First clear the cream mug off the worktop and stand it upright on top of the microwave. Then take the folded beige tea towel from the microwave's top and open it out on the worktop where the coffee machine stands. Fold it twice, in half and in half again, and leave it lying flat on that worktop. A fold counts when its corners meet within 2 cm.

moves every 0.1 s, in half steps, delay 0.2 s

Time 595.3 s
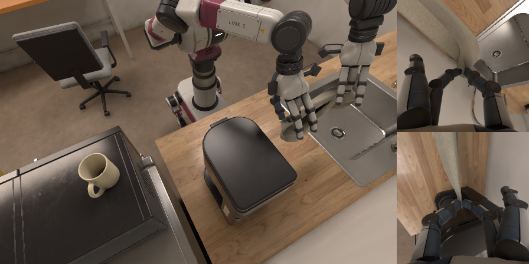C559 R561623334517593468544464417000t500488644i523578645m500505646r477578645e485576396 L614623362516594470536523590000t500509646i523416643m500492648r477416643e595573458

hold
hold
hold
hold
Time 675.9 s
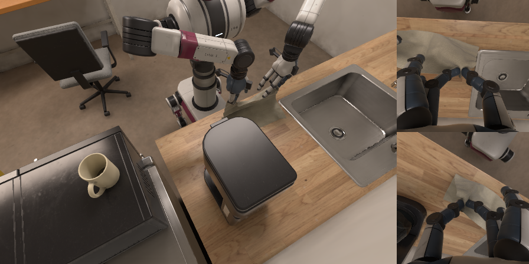C559 R533669388500600499550501587000t500495645i523578645m500511646r477578645e458586380 L581665405499600500590501544000t500505645i523422645m500488646r477415643e613577472

R482508542e493492504 L480504546
R485512536e499498501 L485510539
R488514531 L488514531
R492510518 L492510518
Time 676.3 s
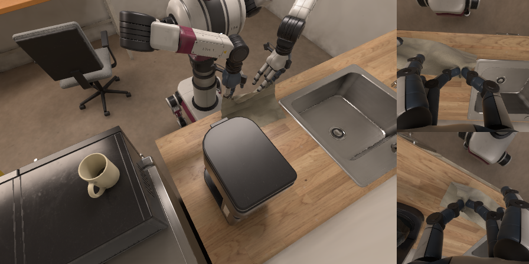C559 R529670397500600499550501587000t500495645i523578645m500511646r477578645e457584381 L577666415499600499590501544000t500505645i523422645m500488646r477415643e613574477

hold
hold
hold
hold
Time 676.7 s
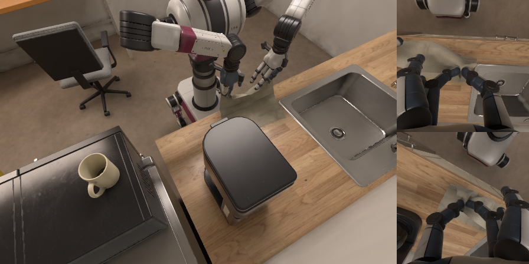C559 R528672401500600499550501587000t500495645i523578645m500511646r477578645e457583382 L576667418499600500590501544000t500505645i523422645m500488646r477415643e614574479

hold
R500500500
hold
hold
hold
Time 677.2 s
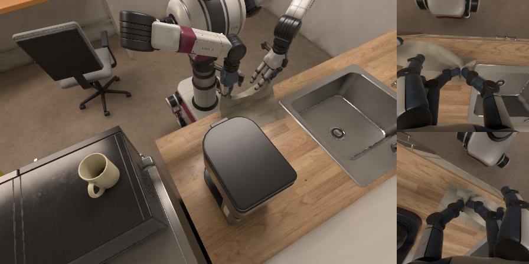C559 R528672400500600499550501587000t500495645i523578645m500511646r477578645e457583382 L576667418499600500590501544000t500505645i523422645m500488646r477415643e614574479

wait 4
R503518494 L504522493
R505536487 L509542483
R508544482 L512550475
R511540476 L512546469
R512534472 L512542466
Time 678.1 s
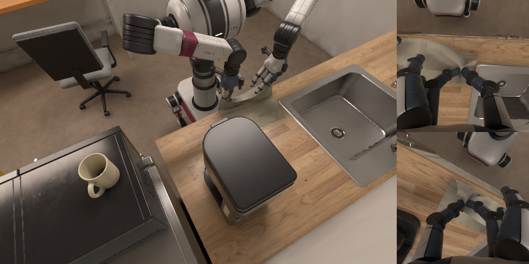C559 R528677399499600499550501587000t500495645i523578645m500511646r477578645e458585381 L577673416499600500590501544000t500505645i523422645m500488646r477415643e614575476

R512532466e510528485 L515538464
R515530464e510528485 L517534459
R517524462e507524487 L517528459
R511514476 L511516476
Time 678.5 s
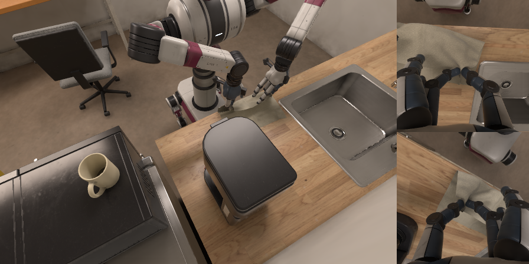C559 R531684392499600500550501587000t500495645i523578645m500511646r477578645e462590378 L580682408499600500590501544000t500505645i523422645m500488646r477415643e614581468

L503506492
hold
hold
hold
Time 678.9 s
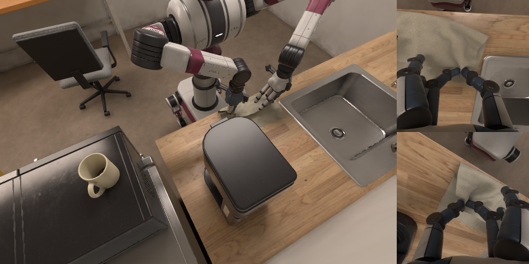C559 R533687388499600500550501587000t500495645i523578645m500511646r477578645e463593376 L582685404499600500590501544000t500505645i523422645m500488646r477415643e613585463

hold
hold
hold
L500498500
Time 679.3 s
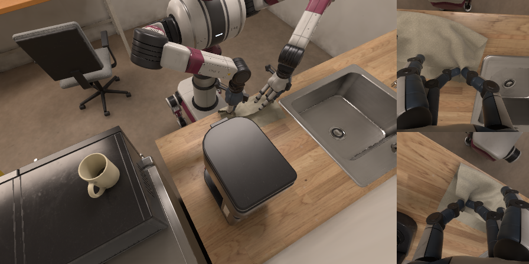C559 R533687388500600499550501587000t500495645i523578645m500511646r477578645e463593376 L581685404499600500590501544000t500505645i523422645m500488646r477415643e613584463

hold
hold
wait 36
R506492486 L506494489
R512486472 L512490478
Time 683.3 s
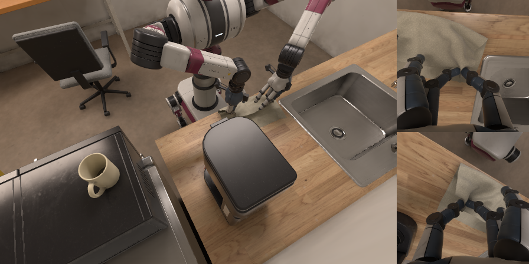C559 R533687388500600499550501587000t500495645i523578645m500511646r477578645e463593376 L581685404499600500590501544000t500505645i523422645m500488646r477415642e613584464

R515490466 L515494469
R515498469 L514498468
R515504472 L512504469
R511506476 L511510473499500499500
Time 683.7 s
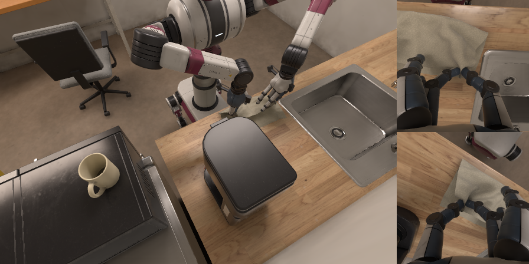C559 R534685385500600500550501587000t500495645i523578645m500511646r477578645e463594376 L583683401499600500590501544000t500505645i523422645m500488646r477414642e613586462

R506504486 L507508485
L503502494
hold
R500500500
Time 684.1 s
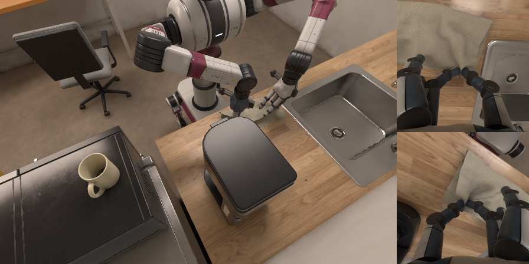C559 R537686379499600500550501587000t500495645i523578645m500511646r477578645e465595375 L586685394499600500590501544000t500505645i523422645m500488646r477414642e613588459

hold
hold
hold
hold
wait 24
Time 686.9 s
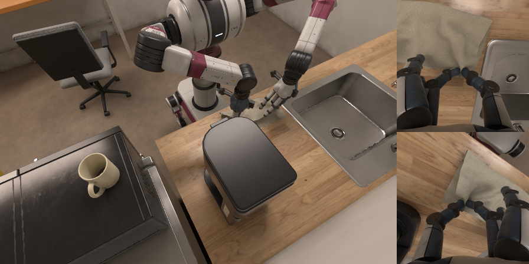C559 R537686379500600499550501587000t500495645i523578645m500511646r477578645e465595376 L586685394500600500590501544000t500505645i523422645m500488646r477414642e613588459

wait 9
R505508490 L507510487
R508518479 L518520475
R509524475 L518526472
R509524478 L516528476
R508524482 L512526483
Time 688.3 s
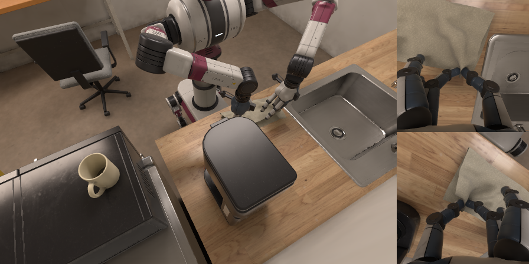C559 R538688376499600500550501587000t500495645i523578645m500511646r477578645e466597375 L588687391499600500590501544000t500505645i523422645m500488646r477414642e613590457

R506524486e507522493 L509526489
R505516490 L504516493
L502506496
hold
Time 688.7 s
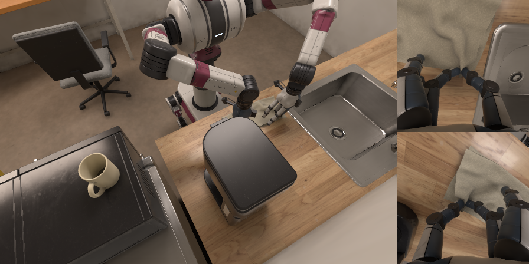C559 R540693372499600500550501587000t500495645i523578645m500511646r477578645e468601374 L590693388499600500590501544000t500505645i523422645m500488646r477413642e613595454

hold
hold
hold
hold
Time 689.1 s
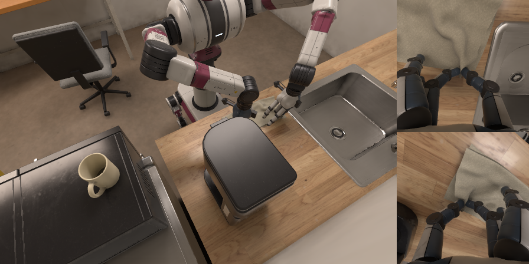C559 R540694372500600499550501587000t500495645i523578645m500511646r477578645e468602373 L590693387500600500590501544000t500505645i523422645m500488646r477413642e613596453

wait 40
R500502500 L500502500
R500510500 L499510501
R500518500 L499520501
R501520501 L497522500
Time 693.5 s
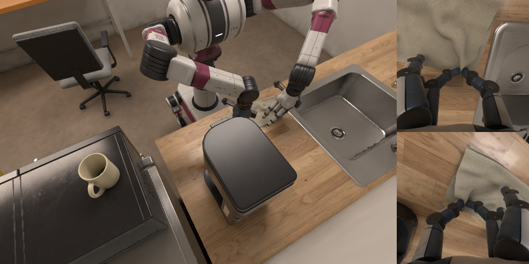C559 R540694372500600499550501587000t500495645i523578645m500511646r477578645e468602373 L590694387500600499590501544000t500505645i523422645m500488646r477413642e613596453

R503516503 L496518498
R504514504 L493514498
R504512507m500476488 L492512497t500485492m500523489r500497498
R503508506t500507495i500506497m500485492r500506497 L494508497t500493495i500494497m500515493r500496497
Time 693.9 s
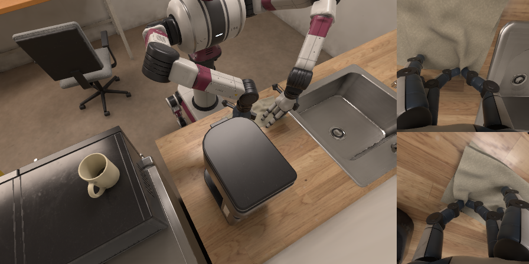C559 R540698373499600499550501587000t500495645i523578645m500511646r477578645e470603373 L590698387500600500590501544000t500505645i523422645m500488646r477413642e612598452

Rt500490499i500517491m500501498r500514492 Lt500510499i500484491m500499498r500493495
R500504500t500479500i500520488m500513500r500519489 Lt500521500i500483490m500487500r500488491
Rt500478501i500516490m500516501r500515490 Lt500522501i500487491m500484501
Rt500478501i500510492r500511492 Lt500522501i500488491m500482502
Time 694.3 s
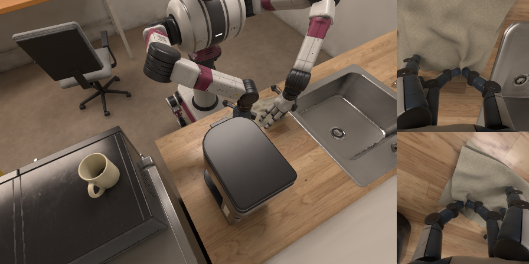C559 R541699373500600499550501587001t500492644i523588640m500511645r477586641e471604373 L589699387500600499590501544002t500509644i523413640m500489645r477411640e612598451

Rt500482500i500506494m500508501r500508494 Lt500518500m500486501
Rt500486500m500505501 Lt500514500m500489501r500496497
Rm500505501 Lr500496497
Rt500495500m500502501 Lt500497500m500503500r500495496
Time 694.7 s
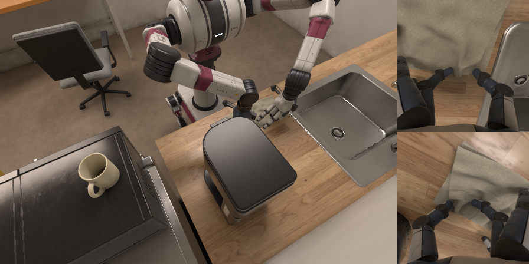C559 R541699373500600499550501587036t500470644i523601631m500524646r477601630e471604373 L589699387500600499590501544039t500530644i523399630m500473646r477403634e612598451

Rt500507499i500500501m500492498r500498501 Lt500487498i500504504m500515497r500500499
R499502499t500516498i500498503m500483495r500495504 L503502500t500480496i500506505m500524493r500504503
R499502496t500520496i500494505m500477492r500494505 L504502502t500482496i500506505m500523493r500506505
R497502494i500494505m500483494r500494505 L504500502i500506505m500513496r500506505
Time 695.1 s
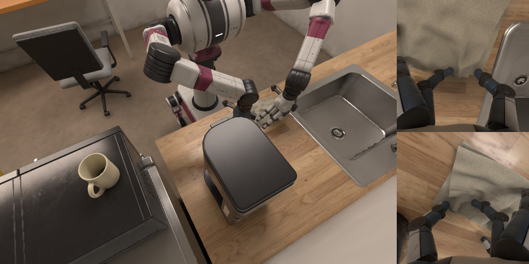C559 R541699373500600499550501587037t500467644i523603629m500522645r477601630e471604373 L589699387499600499590501544033t500529644i523400631m500478645r477400632e612598451

R496500496t500497502i500502498m500515505r500504497 L504500502t500494500i500506505m500502501r500506505
R496500496m500521507 L506500503t500498502i500507505m500496504r500507505
R499500496 L506500503t500501502m500494504r500506504
R499500496t500494502m500509502 L504500502t500502502i500501501m500495503r500502501
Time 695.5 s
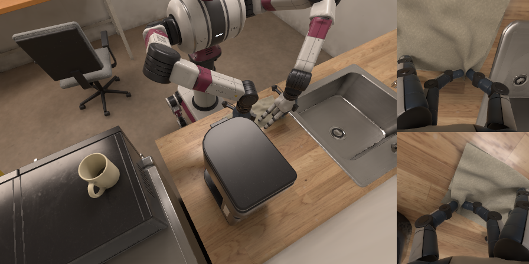C559 R540699372500600499550501587015t500479643i523599632m500512643r477599633e470604373 L590699387500600500590501544003t500515641i523407637m500494641r477407637e612598451

R497502494t500495501m500506501 L504500502i500500499m500496503
R497502494m500506501 L506500503i500498498m500497502
R497502494t500496501 L506500503t500502501i500496497m500497501r500498498
R497502494t500496501 L504502502i500496497m500498501r500496497
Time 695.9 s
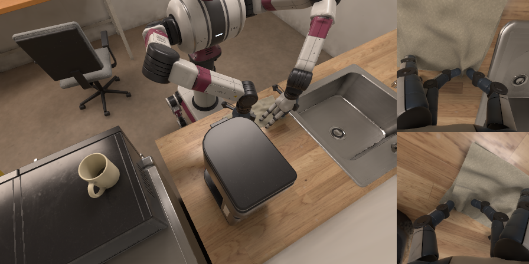C559 R540699372500600499550501587033t500474645i523602629m500524646r477602630e470604373 L591699388500600499590501544010t500516643i523410639m500488645r477410639e613598452

R497504494m500504501 L504502502t500501501i500496497m500498501r500495496
R497504494m500503501 L507502502t500501501i500496497r500494496
R497504494m500502501 L507502502i500495497r500495496
R496504493m500501501 L506502503i500496497r500496497
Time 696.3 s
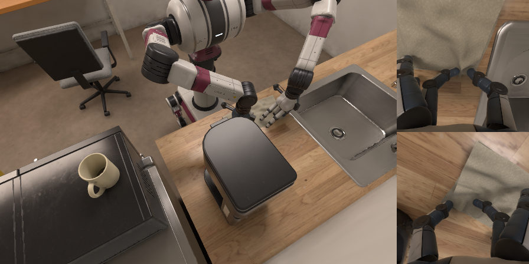C559 R539699371500600499550501587038t500472645i523602629m500528646r477602629e469604373 L591699388499600499590501544014t500517644i523406636m500486646r477407636e613598452

Rm500500501 L506504503i500497498r500497498
R497504494m500499500 L507504502r500497498
R497504494t500499500m500498500 Li500498499
Rm500497500 Lt500501500i500498498r500499499
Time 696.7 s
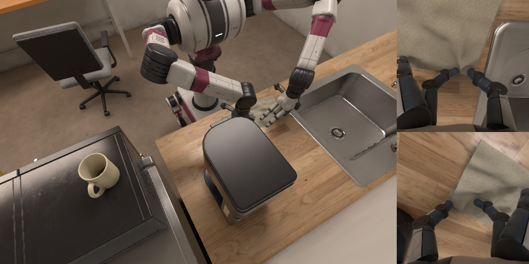C559 R539699370500600500550500587041t500471645i523602629m500530647r477602629e468604372 L592699389499600499590501544015t500518644i523401632m500484646r477401632e614598453

Rm500497500 L503504500m500500501r500499499
Rt500500501m500496500
hold
Rt500501500m500496499 L503504500
hold
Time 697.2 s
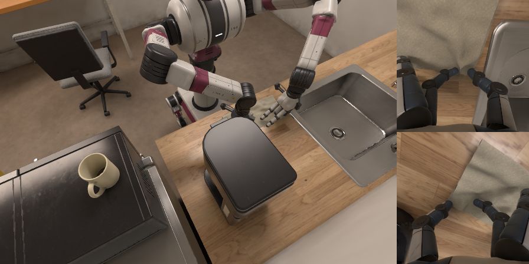C559 R539699369500600500550500587039t500471646i523602629m500527647r477602629e468604372 L593699389499600499590501544017t500518644i523401633m500484646r477401632e614598453

R499504499
R499496499m500498500 L503498500
R500472500e491488503 L503472500
R503446500500498500500m500500501e487482504 L500448500500504500500t500505501i500496496m500495500r500496496
R500442500500492500500m500502500e484478507 L499442501500516500500t500509501m500490500
